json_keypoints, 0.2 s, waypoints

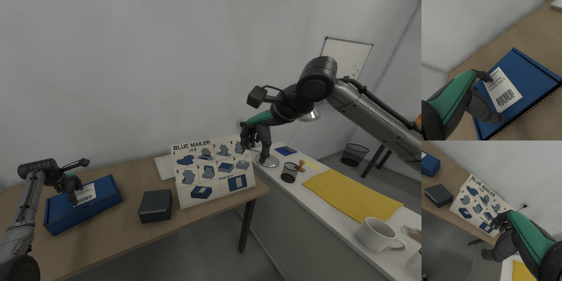R 472 -164 1127, -2 0 -100, 96 27 -2, 60, tips 15 10 124, 21 84 125, 4 84 126, -13 85 121, -27 86 109. L 624 516 849, -9 -5 -99, -87 -49 10, 90, tips 15 2 124, 24 -97 125, 6 -108 124, -10 -40 66, -21 -39 59. Base. Camera 145 -8 1338, 88 -9 -46, -10 -100 1
{"right": {"points": [474.3, -163.6, 1246.9, 433.6, -174.8, 1127.7, 510.3, -153.3, 1126.1], "thumb": [14.8, 9.6, 124.1], "index": [20.6, 84.5, 125.2], "middle": [4.0, 84.1, 125.6], "ring": [-12.6, 85.0, 121.5], "little": [-27.4, 86.5, 109.4]}, "left": {"points": [634.8, 522.3, 968.1, 576.6, 489.4, 854.4, 671.8, 543.0, 843.2], "thumb": [14.9, 2.5, 124.1], "index": [23.5, -97.2, 125.1], "middle": [6.4, -107.6, 124.3], "ring": [-9.8, -39.8, 65.9], "little": [-21.4, -39.2, 59.5]}, "base": [0.0, 0.0, 0.000]}

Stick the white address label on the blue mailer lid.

{"right": {"points": [473.5, -164.1, 1247.1, 432.8, -175.3, 1127.9, 509.6, -153.7, 1126.4], "thumb": [14.9, 10.2, 124.1], "index": [21.2, 84.2, 125.2], "middle": [4.0, 83.9, 125.6], "ring": [-12.6, 85.1, 121.5], "little": [-27.3, 86.0, 109.4]}, "left": {"points": [639.0, 535.1, 957.0, 585.9, 505.4, 841.1, 676.5, 556.5, 833.5], "thumb": [15.0, 2.6, 124.0], "index": [23.4, -95.9, 125.1], "middle": [6.4, -96.6, 125.3], "ring": [-9.9, -39.7, 65.8], "little": [-20.9, -39.3, 58.7]}, "base": [-0.1, -0.1, 0.000]}
